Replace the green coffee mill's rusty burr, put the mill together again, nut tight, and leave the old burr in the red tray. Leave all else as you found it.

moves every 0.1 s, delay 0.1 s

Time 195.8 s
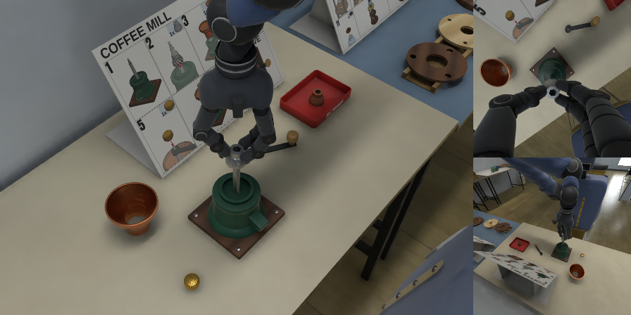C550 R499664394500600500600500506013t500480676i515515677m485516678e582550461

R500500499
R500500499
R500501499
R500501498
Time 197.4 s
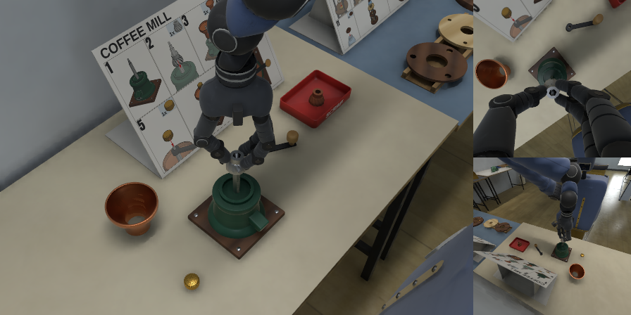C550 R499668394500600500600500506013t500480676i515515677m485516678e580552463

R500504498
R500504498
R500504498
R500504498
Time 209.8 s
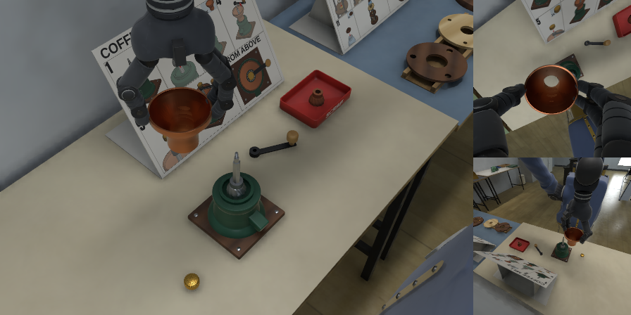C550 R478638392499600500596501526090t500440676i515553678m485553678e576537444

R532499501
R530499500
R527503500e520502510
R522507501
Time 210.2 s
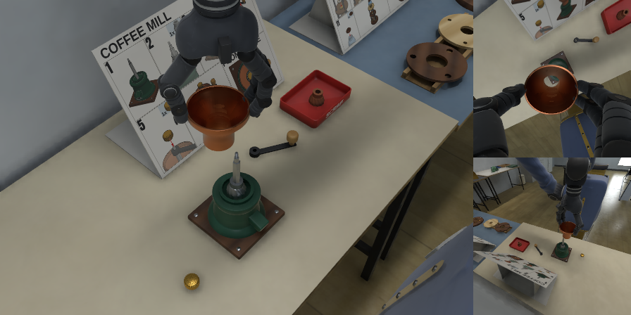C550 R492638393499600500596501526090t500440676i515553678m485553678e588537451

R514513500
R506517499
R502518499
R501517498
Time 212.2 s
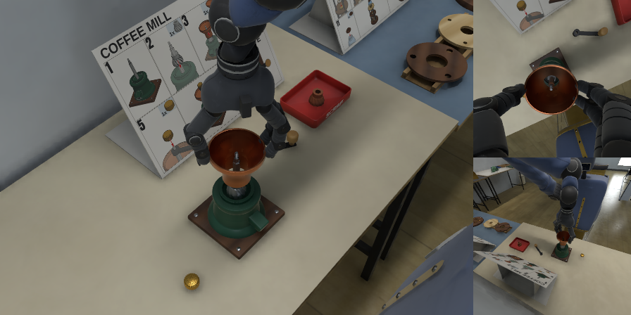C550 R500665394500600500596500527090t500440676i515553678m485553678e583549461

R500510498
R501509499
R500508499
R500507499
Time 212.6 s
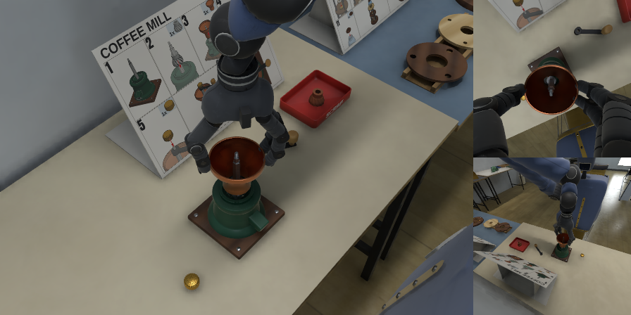C550 R500670394500600500596500526090t500440676i515553678m485553678e580551462

R500506498
R500504498
R500501498
hold
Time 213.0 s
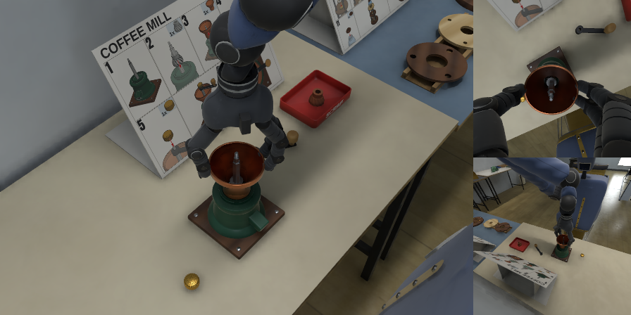C550 R500673394500600500596500526090t500440676i515553678m485553678e578553463

hold
hold
R500499499
R499500499
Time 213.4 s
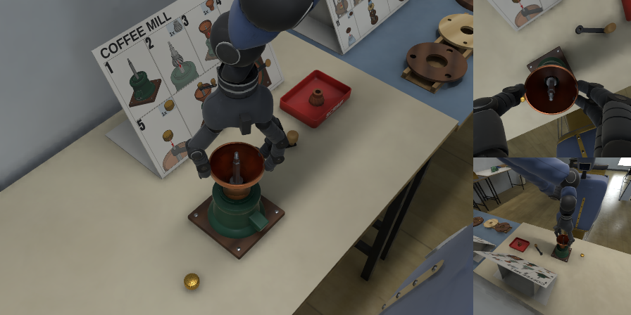C550 R500673394500600500596500526090t500440676i515553678m485553678e578553463

R499501499
R499501499
R500501499
R500501498
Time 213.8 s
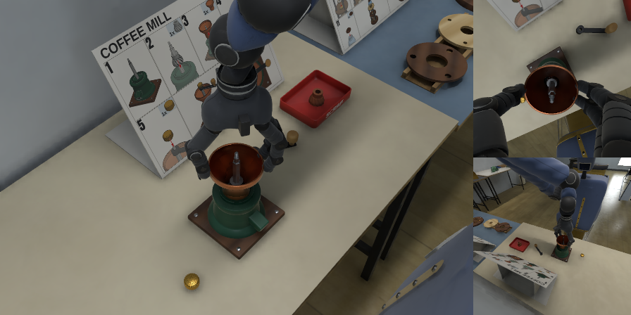C550 R499674394500600500596500526090t500440676i515553678m485553678e578553463

R500501498
hold
R500501499
R500501499
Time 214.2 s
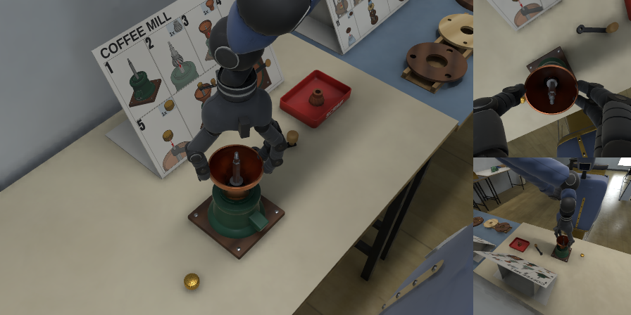C550 R499675394500600500596500526090t500440676i515553678m485553678e577554464

hold
R500501499
hold
hold
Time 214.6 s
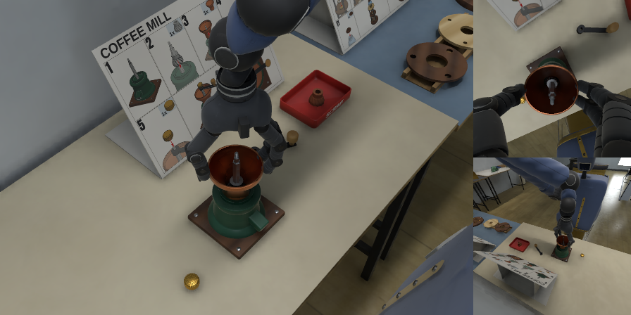C550 R499676394500600500596500526090t500440676i515553678m485553678e577554464

R501500499
R501499499
hold
hold
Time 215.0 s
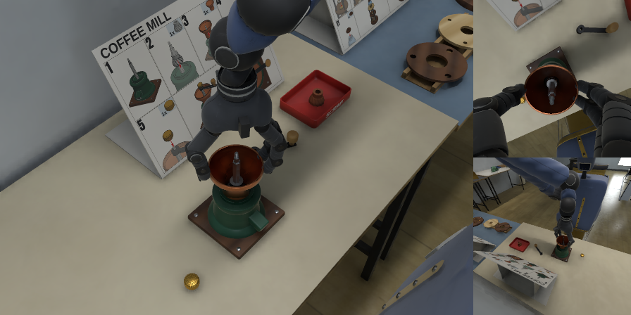C550 R499675394500600500596500526090t500440676i515553678m485553678e577554464

Rt500511500i500492500m500492500
Rt500501500i500500501m500500501
Rt500498500i500501500m500501500
Rt500497500i500502500m500502500
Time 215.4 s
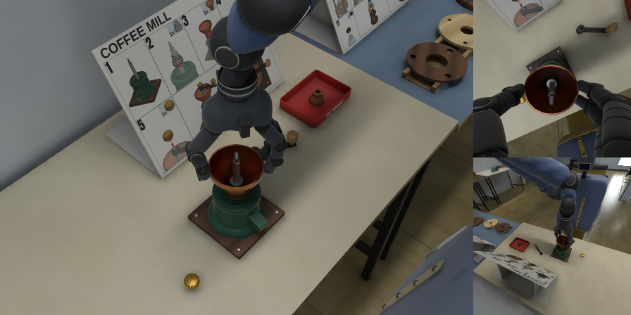C550 R499675394500600500596500526093t500439676i515554678m485554679e577554464

R500500498t500497500i500503500m500503500
Rt500493500i500510500m500510500
Rt500490500i500513500m500513500
Rt500495500
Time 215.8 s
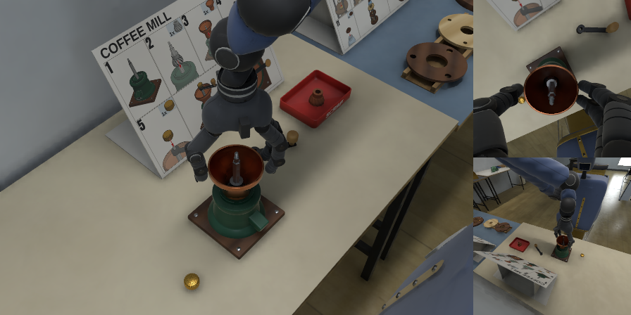C550 R499676394500600500596500526105t500433676i515560679m485560679e577554464

Rm500506499
hold
hold
hold
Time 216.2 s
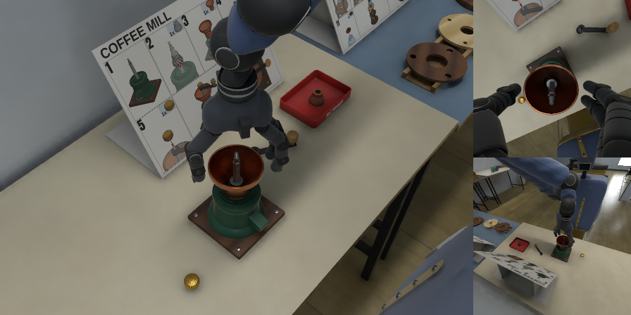C550 R499676394500600500596500526116t500430677i515568678m485568678e577554464

hold
hold
hold
hold
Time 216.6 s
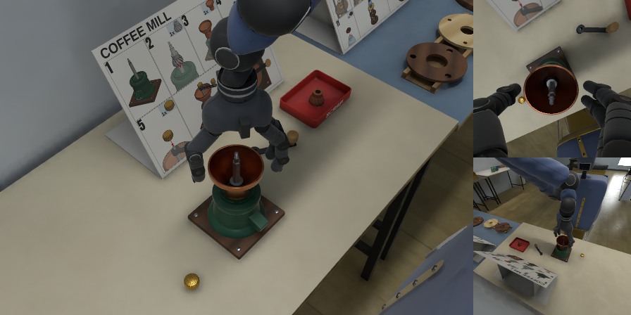C550 R499676394500600500596500526116t500430677i515568678m485569678e577554464

hold
hold
R500497499
R500493498
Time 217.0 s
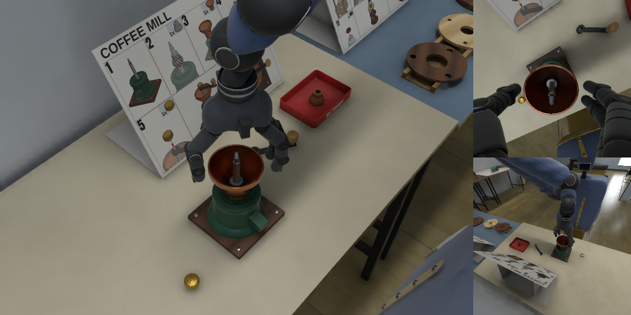C550 R499676394500600500596500526116t500430677i515568678m485569678e577554464

R500488498
R500484499e509492496
R500480499
R500477499
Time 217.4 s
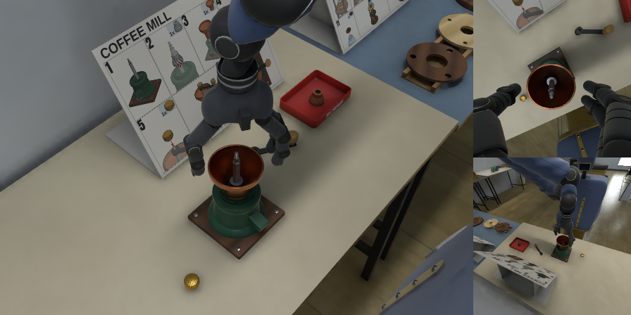C550 R500670394500600500596500526116t500430677i515568678m485569678e580552462

R500481499
R500490499
hold
hold
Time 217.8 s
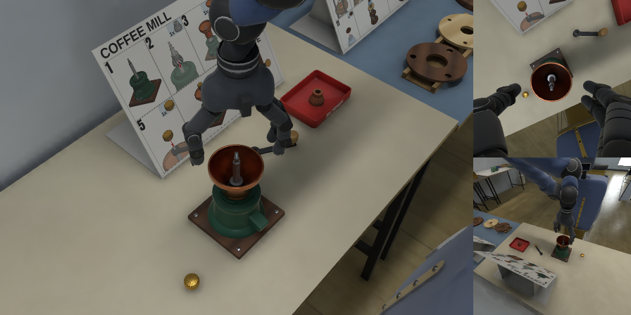C550 R499664394500600500596500527116t500430677i515568678m485569678e583549461

hold
R500491498t500512500i500493500m500491500
R500482498501499500500t500515500i500489500m500487500
R502477501501495500500i500489500m500487500
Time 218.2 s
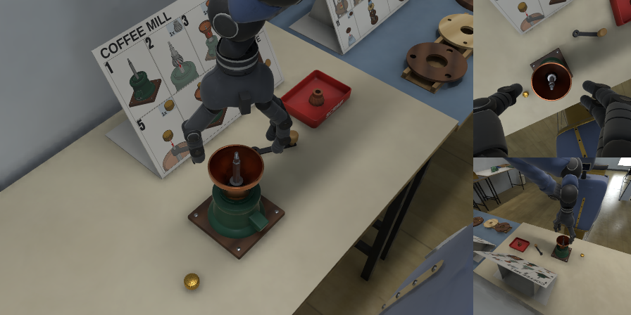C550 R499662394500600500596500527106t500436677i515565678m485564678e583548461

R505478506500490500500t500505500i500489500m500487500e520491498
R511487516500487500500i500489500m500488500e526496504
R516494524500484500500t500503500i500488500m500488500e529501510
R518499527500482500500t500506500i500488500m500488500e529504513
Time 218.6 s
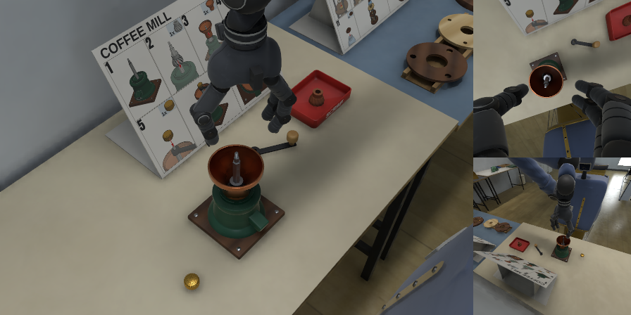C550 R503655399500600500591500542083t500444677i515550678m485548678e592544460

R518500527500482500500t500509500i500488500m500488500e529505512
R519500528501482499500t500512500i500488500m500488500e530505511
R520499528501482499500t500512500i500488500m500489500e530505510
R519500528501482500500t500512500i500494500m500495500e530506510
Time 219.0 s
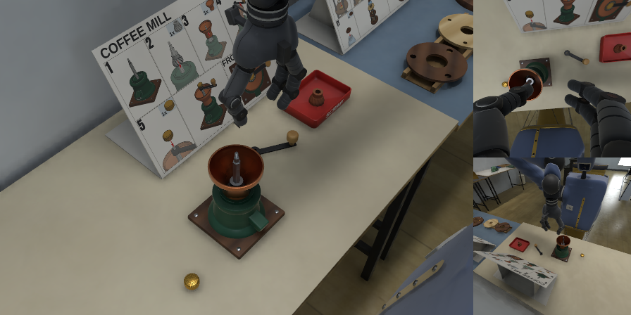C550 R511655413500600500576500565057t500455677i515536678m485534678e605546465

R518500528501482500500t500512500i500494500m500496500e529507510
R518499528501482500500t500503499i500496499e529507509
R519499527501482499500t500509497i500489497m500490498e528507507
R518503525501482499500t500502500i500498500m500499500e525508507
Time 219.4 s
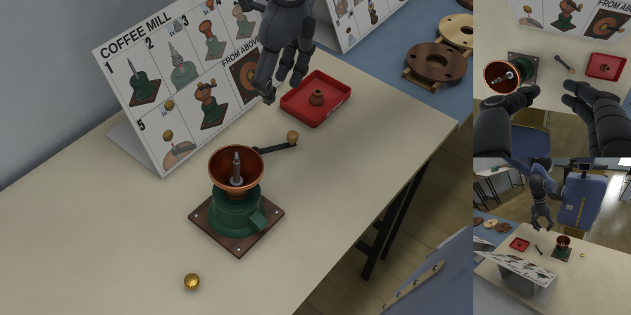C550 R519655426499600500555501584040t500466676i515529678m485529678e618549469

R517507525501482500500t500509499i500495499m500495499e523510508
R515512523501482500500t500499501i500504501m500504501
R514519521501482500500t500499501
R512526517501481499500i500504501
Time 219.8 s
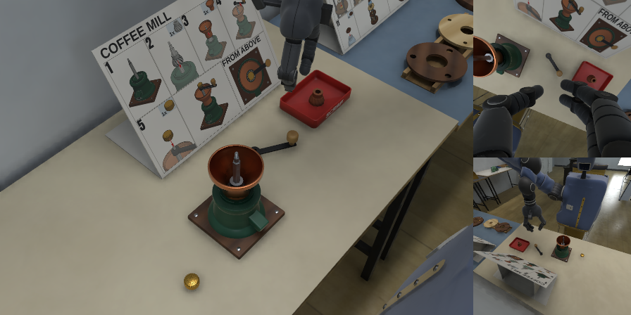C550 R527660437499600500529501596031t500472676i515525677m485526677e629553472

R509529512501481499500
R505531507500482500500e500516512
R502532503500482500500e497515511
R501534499501482500500e492515511
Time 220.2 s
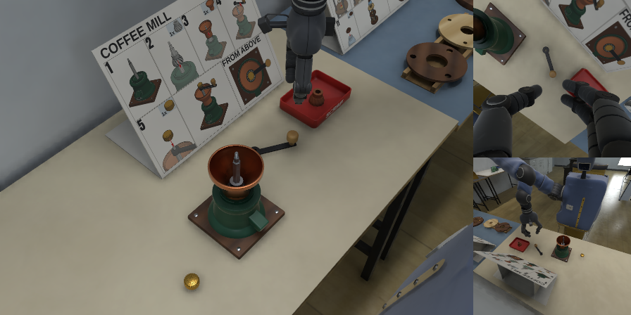C550 R530674442500600499501501600036t500470676i515528678m485528678e630560478

R500534497501483501500e491516511
R500533498500487501500e491517512
R500532498500492500500
R501530498
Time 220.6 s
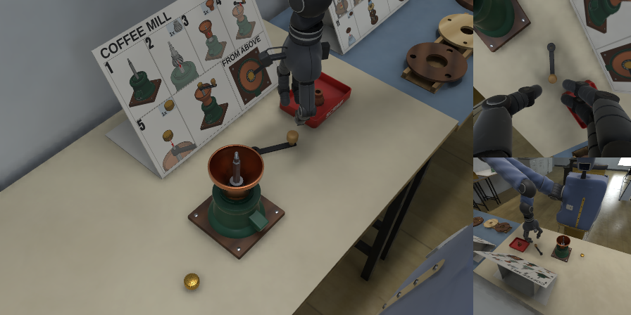C550 R530689442500600500479500598036t500470676i515528678m485528678e625566482

R501528498500499501500
R501524499
R501522500e495513507
R501518499e495510505
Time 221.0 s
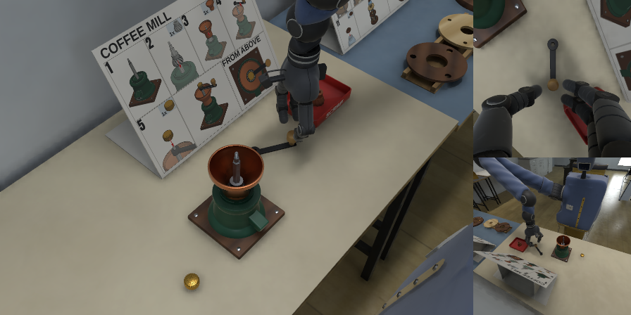C550 R530701442500600500477500597036t500470677i515528678m485528678e621573487

R500514498
R500511499
R500509499
R500504499
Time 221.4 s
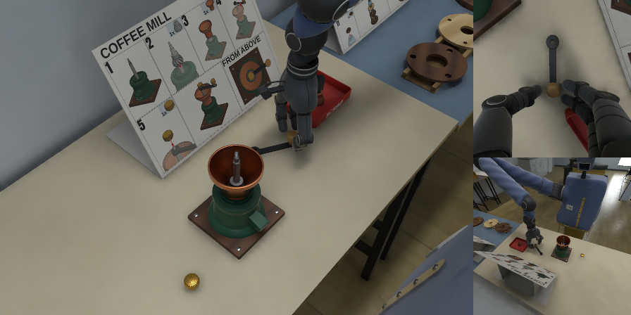C550 R530708442500600500477500597036t500470677i515528678m485528678e618576488

hold
hold
hold
Rt500504500i500496500m500496500
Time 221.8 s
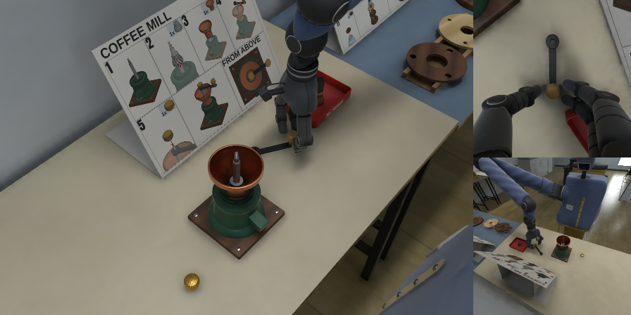C550 R530709442500600500477500597036t500470677i515528678m485528678e618577489

Rt500503499i500498499m500498499
Rt500510497i500492498m500492498
R500499498t500503500i500498500m500498500
Rt500508498i500494499m500494499
